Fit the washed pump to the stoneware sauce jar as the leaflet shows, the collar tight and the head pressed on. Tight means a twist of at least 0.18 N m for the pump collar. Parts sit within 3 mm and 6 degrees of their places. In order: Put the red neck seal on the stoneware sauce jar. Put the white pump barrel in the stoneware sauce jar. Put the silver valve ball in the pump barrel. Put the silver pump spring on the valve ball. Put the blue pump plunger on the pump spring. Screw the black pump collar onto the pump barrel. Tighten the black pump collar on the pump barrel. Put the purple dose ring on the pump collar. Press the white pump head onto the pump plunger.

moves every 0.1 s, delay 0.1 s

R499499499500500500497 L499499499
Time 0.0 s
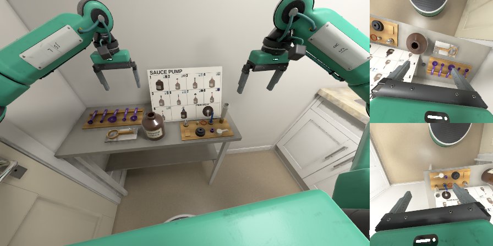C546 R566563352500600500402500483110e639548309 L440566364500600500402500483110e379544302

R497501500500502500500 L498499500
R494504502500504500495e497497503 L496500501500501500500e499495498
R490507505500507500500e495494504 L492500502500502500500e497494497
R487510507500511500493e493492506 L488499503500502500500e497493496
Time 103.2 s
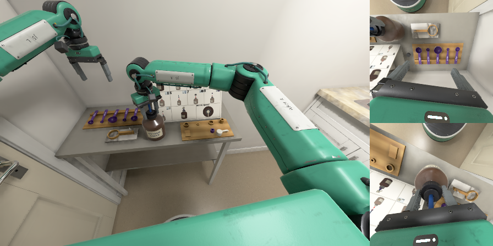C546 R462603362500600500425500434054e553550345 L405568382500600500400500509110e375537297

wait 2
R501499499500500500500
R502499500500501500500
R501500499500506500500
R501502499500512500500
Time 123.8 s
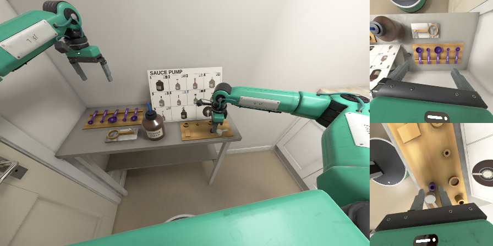C546 R541628363500600500508500600037e625564323 L405568382500600500400500509110e375537297

hold
R499499499
R498499499
hold
R500499499
hold
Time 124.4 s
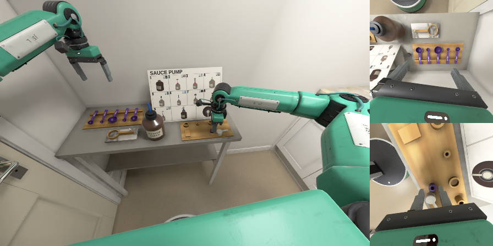C546 R540627363500600500508500600037e625564323 L405568382500600500400500509110e375537297

hold
R500501499
R500504499
R501506500
R501508500e497501502
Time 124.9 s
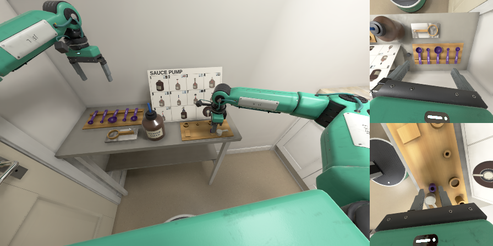C546 R540629363499600500508500600037e625565323 L405568382500600500400500509110e375537297

R501509500
R500508500
R500506500500501499500
R500504500
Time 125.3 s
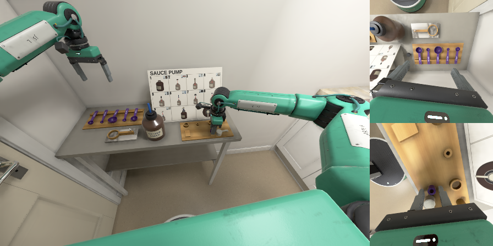C546 R541633363500600500508500600037e625566323 L405568382500600500400500509110e375537297

R499502500
hold
R500499499
R500499499500500500496
hold
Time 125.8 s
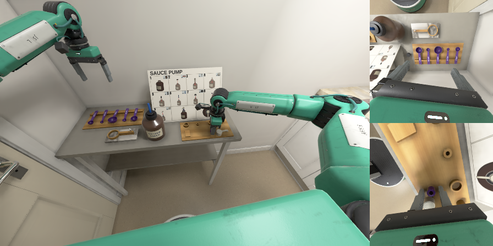C546 R541634363500600500509500600037e624566324 L405568382500600500400500509110e375537297

hold
R500499499500499500496
hold
R500499499500500500496
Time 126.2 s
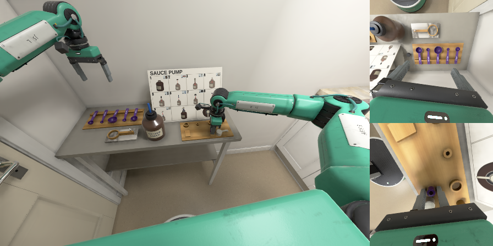C546 R541634364500600500509500600029e624566324 L405568382500600500400500509110e375537297

hold
R500499499501500500496
hold
R500499498500500500496
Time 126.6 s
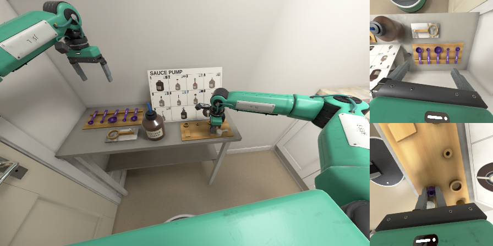C546 R541634364500600500508500600022e624566324 L405568382500600500400500509110e375537297

hold
R500499499500500500496
hold
hold
R501492499
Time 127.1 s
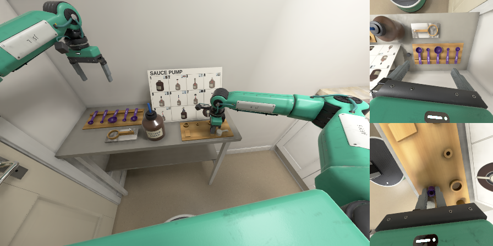C546 R541634363500600500508500600021e624566324 L405568382500600500400500509110e375537297

R500484499
R499475499
R496470499
R488468500500497500500
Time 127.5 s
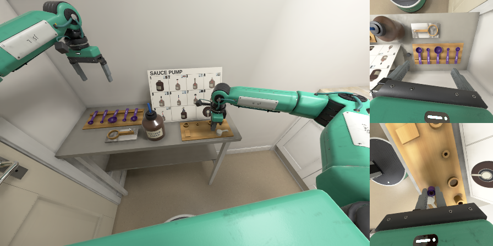C546 R540626363500600500508500600021e624564324 L405568382500600500400500509110e375537297

R480469500500494500500
R473471500500492500500
R470473499500490500500e475487517 Le503502503
R469474499500490500500e474487516
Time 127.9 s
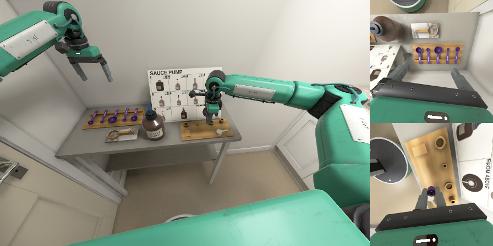C546 R531614364500600500499500600021e619559328 L405568382500600500400500509110e375537297

R468474499500490500500e471488516
R468474499500491500500e470488515
R468473500500491501500
R468473499500490501500
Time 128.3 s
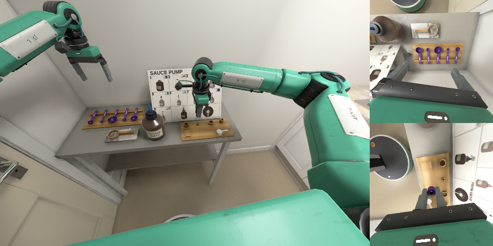C546 R517602364500600500484500599021e607553335 L405568382500600500400500509110e375537297

R468473499500490500500
R467473498500490500500
R468473499501490500500
R469472499501491500500
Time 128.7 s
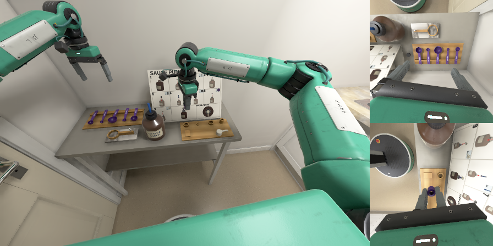C546 R503590364500600500469500595021e594547340 L405568382500600500400500509110e375537297

R469473498500491500500
R468476497500490500500
R466480498500491500500
R464485498500493501500
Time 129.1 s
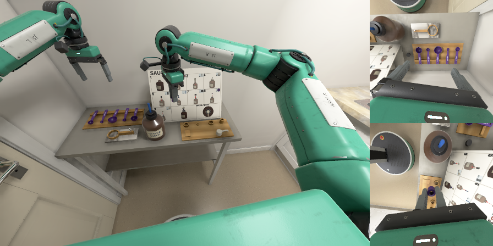C546 R488580364501600500456501590021e579542342 L405568382500600500400500509110e375537297

R463491497501495501500
R462494496501495500500
R462496496500495500500
R468502496
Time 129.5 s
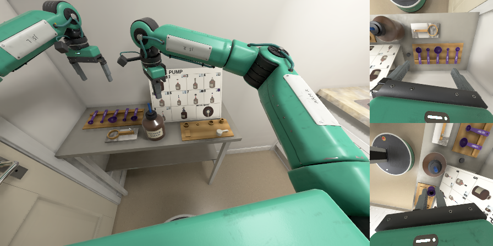C546 R474576363500600500449500586021e563538343 L405568382500600500400500509110e375537297

R476508497501498501500
R487512498
R494512498
R499507498
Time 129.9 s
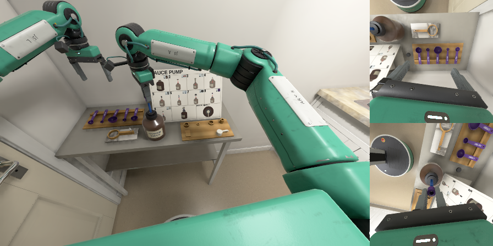C546 R462580362500600500446500584021e553540343 L405568382500600500400500509110e375537297

hold
R501499499500500500500
hold
hold
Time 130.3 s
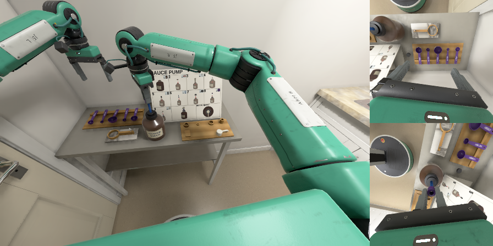C546 R461581362500600500446500584021e552541343 L405568382500600500400500509110e375537297

R502500500
R502501500
R502501500
R502501499
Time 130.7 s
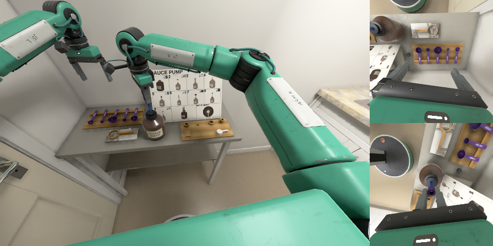C546 R462582362500600500446500584021e552541343 L405568382500600500400500509110e375537297

hold
hold
R502499499
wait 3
R502499499
hold
R502499499
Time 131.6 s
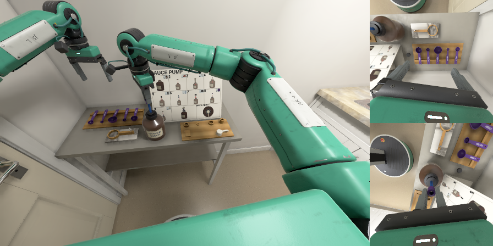C546 R462582362500600500446500584021e552541343 L405568382500600500400500509110e375537297

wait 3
R501500499
hold
R501501499
R501501499
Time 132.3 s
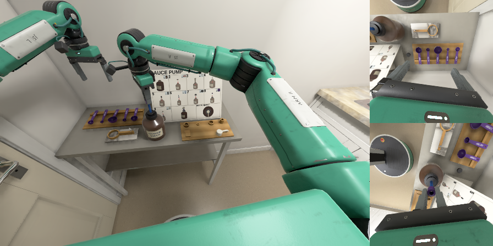C546 R462583362500600500446500584021e552541343 L405568382500600500400500509110e375537297

R501501498
R502501498
R502502499
R501502499
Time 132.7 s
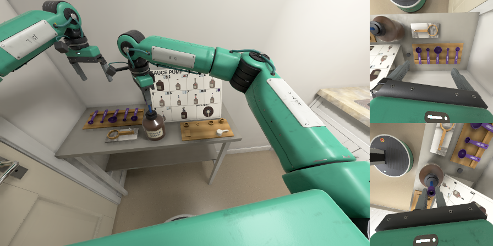C546 R462584362500600500446500584021e553542343 L405568382500600500400500509110e375537297

R501503499
R501505499
R502505499
R502505499
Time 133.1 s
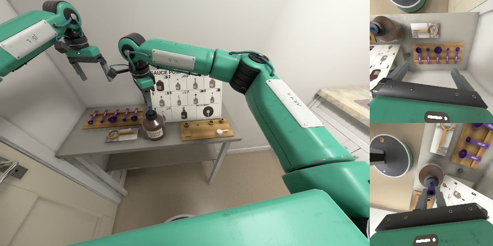C546 R462586362500600500446500584021e553543343 L405568382500600500400500509110e375537297

R502505499
R501505499
R501504499
R501504499
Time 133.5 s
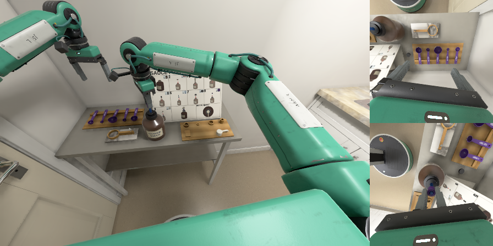C546 R462588362500600500446500584021e553544344 L405568382500600500400500509110e375537297

R501504499
R501504499
R501505499
R501505500
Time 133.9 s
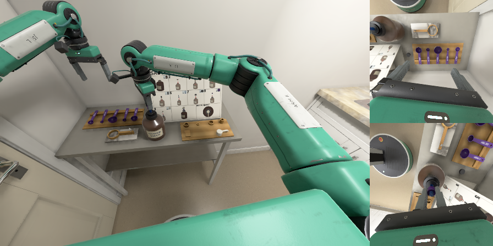C546 R462590362500600500446500584021e553545344 L405568382500600500400500509110e375537297

R502505500
R502504499
R501504498
R501504498
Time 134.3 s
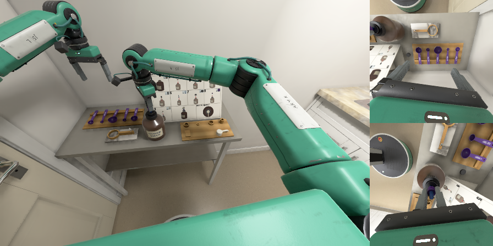C546 R462593362500600500446500584021e553547344 L405568382500600500400500509110e375537297

R502503499
R502501499
R502500499
R502501499
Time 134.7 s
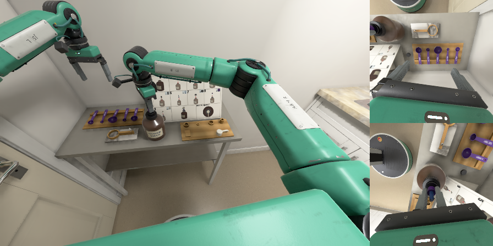C546 R462594362500600500446500584021e553548344 L405568382500600500400500509110e375537297

hold
R502501499
R502501499
R502501499
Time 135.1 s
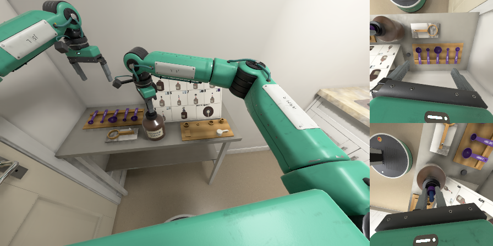C546 R462595362500600500446500584021e554548344 L405568382500600500400500509110e375537297

R502501500
R502501500e498499500
R502501499e497499500
R502499499e498503500
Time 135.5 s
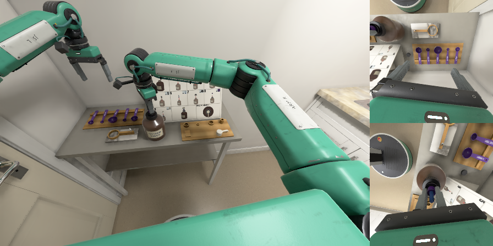C546 R462596362500600500446500584021e554548344 L405568382500600500400500509110e375537297

hold
hold
hold
hold
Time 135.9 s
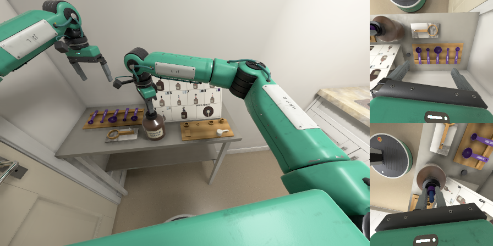C546 R462595362500600500446500584021e554548344 L405568382500600500400500509110e375537297

hold
R502499499500500500515
hold
hold
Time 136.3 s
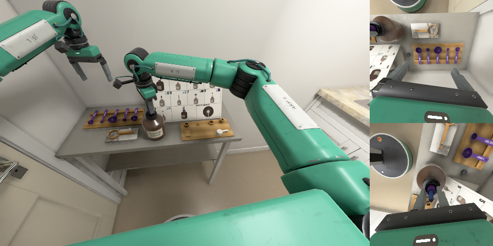C546 R462595362500600500446500584036e554548344 L405568382500600500400500509110e375537297

R501499499
hold
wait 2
R502492499
R502484499
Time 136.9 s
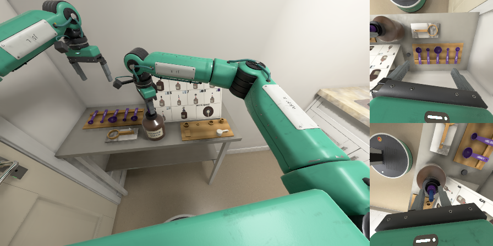C546 R462595362500600500446500584036e554548344 L405568382500600500400500509110e375537297

R501475499500501500500
R501470499
R508471500500502500500
R517476500500503500504
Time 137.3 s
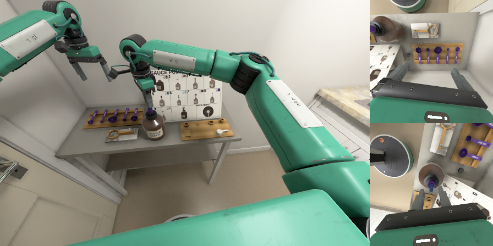C546 R463584362500600500447500585036e553543344 L405568382500600500400500509110e375537297

R529487499500504500500
R539495500500504500503
R544501500500504500500
R544503499500505500500
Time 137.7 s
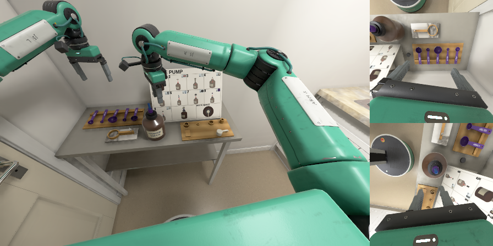C546 R476580363500600500452500588043e564541344 L405568382500600500400500509110e375537297

R543506499500505500500
R541509499500504500503
R540513498499504499500
R540517498499504499500
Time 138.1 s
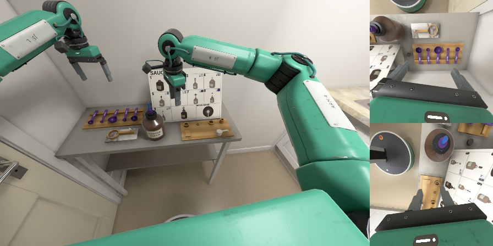C546 R494583363500600500458499591046e582543342 L405568382500600500400500509110e375537297

R539519498500504500500
R538518497500504500500
R538518496500503500500
R538518496500503500503e535509486
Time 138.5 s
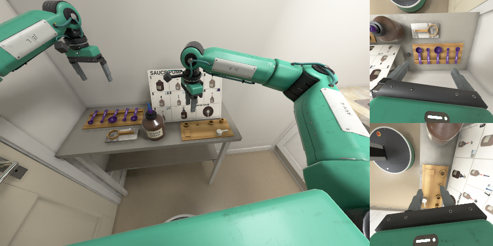C546 R511592362500600500463500593046e598549338 L405568382500600500400500509110e375537297

R539519496500504500500
R539519496500504499500
R539519496500504500500
R538517497500504500500
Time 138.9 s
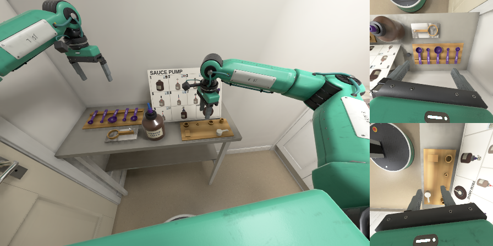C546 R528600360500600500469500595049e613553331 L405567382500600500400500509110e375537297

R538517497499503500500
R536518497500503500500
R531524497500503499500
R524528498500502499500
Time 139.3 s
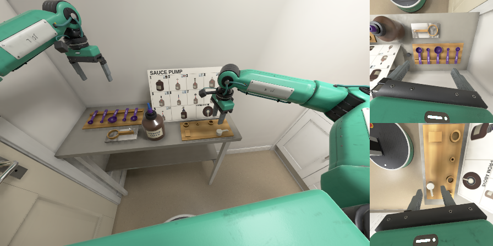C546 R544609360500600500474500596049e627558322 L405567382500600500400500509110e375537297

R514530500e509509492
R506529500
R503525500
R502518500
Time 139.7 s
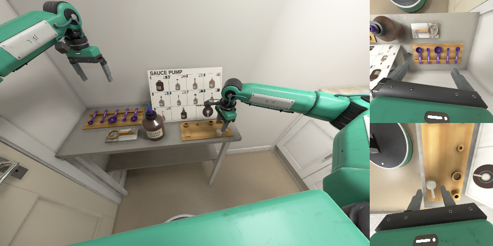C546 R549623360500600500475500597049e632562317 L405568382500600500400500509110e375537297

R501509499
hold
hold
hold
hold
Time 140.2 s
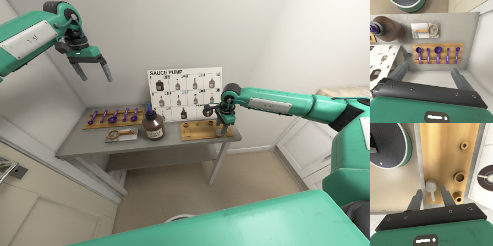C546 R550626360500600500475500597049e632565317 L405568382500600500400500509110e375537297

hold
R499499499
R498499499
hold
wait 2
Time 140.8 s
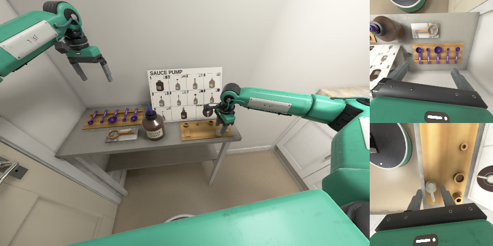C546 R549626360500600500475500597049e632565317 L405568382500600500400500509110e375537297

R500502499
R500505499
R500508499500501500500
R499509499
R499510499
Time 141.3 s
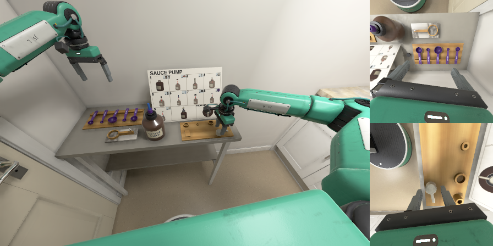C546 R549628360500600500475500597049e632566317 L405568382500600500400500509110e375537297

R499511498
R500510498
R500507498
R500503499
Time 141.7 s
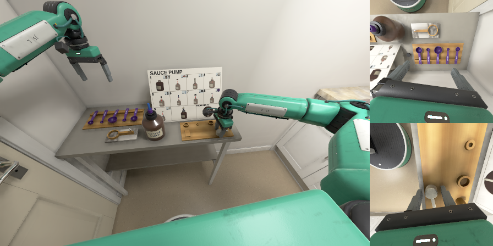C546 R549634360500600500476500597049e631568318 L405568382500600500400500509110e375537297

hold
hold
R500499499500500500460
R500499499500500500460
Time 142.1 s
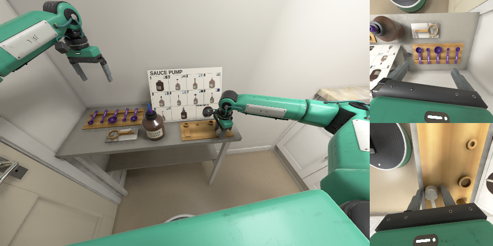C546 R549635360500600500476500597049e631568318 L405568382500600500400500509110e375537297

R500499499500500500460
R500499499500500500490
R500499499500500500490
R500499499500500500490
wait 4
R500492499
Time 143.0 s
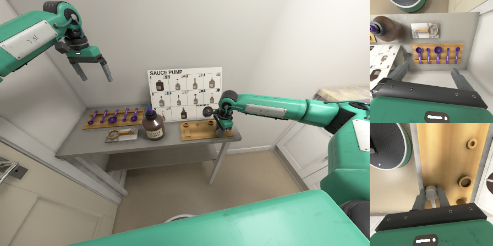C546 R549635360500600500476501597031e631568318 L405568382500600500400500509110e375537297

R500484499
R500475499
R497470499500501500500
R489470499500506500500e491488509
